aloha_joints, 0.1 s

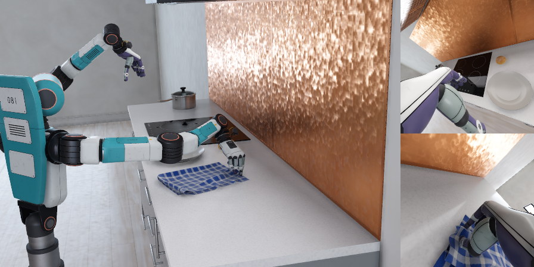R joints 87 49 -74 54 41 -110 108, 582 -562 931, -2 -6 -100, -39 -92 6, 6, tips 14 29 121, 16 63 122, 6 36 87, -8 31 78, -18 32 70. L joints 128 4 -69 61 75 -105 54, 560 -55 1314, 0 0 -100, -100 0 0, 93, tips 15 10 122, 21 -103 119, 4 -105 123, -13 -106 119, -28 -102 98. Torso joints 334. Camera -1073 -1524 1615, 79 55 -26, 56 -83 -5
[2.227, 0.067, -1.200, 1.057, 1.306, -1.841, 0.938, 1.00, 0.015, 0.010, 0.122, 0.021, -0.103, 0.119, 0.004, -0.105, 0.123, -0.013, -0.106, 0.119, -0.028, -0.102, 0.098, 1.514, 0.858, -1.287, 0.936, 0.723, -1.915, 1.885, 0.06, 0.014, 0.029, 0.121, 0.016, 0.063, 0.122, 0.006, 0.036, 0.087, -0.008, 0.031, 0.078, -0.018, 0.032, 0.070, 0.334]

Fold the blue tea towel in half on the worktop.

[2.227, 0.067, -1.200, 1.057, 1.306, -1.841, 0.938, 1.00, 0.015, 0.010, 0.122, 0.021, -0.103, 0.119, 0.004, -0.105, 0.123, -0.013, -0.106, 0.119, -0.028, -0.102, 0.098, 1.514, 0.857, -1.288, 0.936, 0.723, -1.915, 1.885, 0.00, 0.014, 0.033, 0.122, 0.016, 0.058, 0.121, 0.007, 0.036, 0.086, -0.008, 0.031, 0.077, -0.018, 0.032, 0.070, 0.334]
